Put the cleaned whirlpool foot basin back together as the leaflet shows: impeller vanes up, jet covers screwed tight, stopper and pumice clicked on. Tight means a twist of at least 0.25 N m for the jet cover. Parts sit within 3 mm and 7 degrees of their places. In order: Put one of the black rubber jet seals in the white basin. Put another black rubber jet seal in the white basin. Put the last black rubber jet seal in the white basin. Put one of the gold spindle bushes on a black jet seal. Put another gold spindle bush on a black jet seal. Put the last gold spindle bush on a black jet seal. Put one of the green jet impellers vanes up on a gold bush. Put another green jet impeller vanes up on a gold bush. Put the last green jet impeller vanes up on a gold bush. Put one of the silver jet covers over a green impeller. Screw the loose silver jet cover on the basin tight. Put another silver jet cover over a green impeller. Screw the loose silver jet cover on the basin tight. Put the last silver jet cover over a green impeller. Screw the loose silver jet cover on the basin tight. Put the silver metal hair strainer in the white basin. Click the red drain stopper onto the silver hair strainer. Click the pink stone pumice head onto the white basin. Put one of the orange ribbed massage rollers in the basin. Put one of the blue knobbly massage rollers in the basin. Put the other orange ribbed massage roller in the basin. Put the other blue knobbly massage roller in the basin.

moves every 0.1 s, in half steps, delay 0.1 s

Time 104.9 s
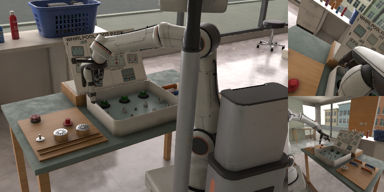C525 R438653589493600504455493589100t521484675i522649676m509562605r486558594l469555584e548569507

R470498444498462498500
R472500448498462500500
R472500448498462500500t500508502i500491502
R472502446498462500500t500514502i500486502
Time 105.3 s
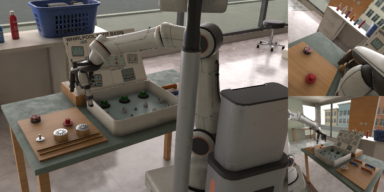C525 R432653579494600502434494575100t521484675i522648676m509562605r486558594l469555584e549569506

R472504446498462500500t500516501i500484501
R474508446498462500500t500511500i500489500
R472510448498462500500t500509500i500489500
R472514448498462500500t500511500i500489500
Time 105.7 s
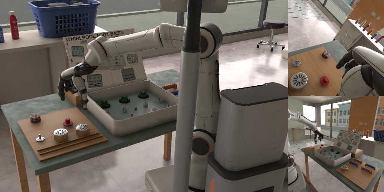C525 R425655565496600501413496550070t522504677i522627678m509562605r486558594l469555584e548569506

R474516450498464500500t500511500i500489500
R474522448498464500500t500510500i500490500
R474530448498464502500t500509500i500496500
R477542454500464502500t500498500
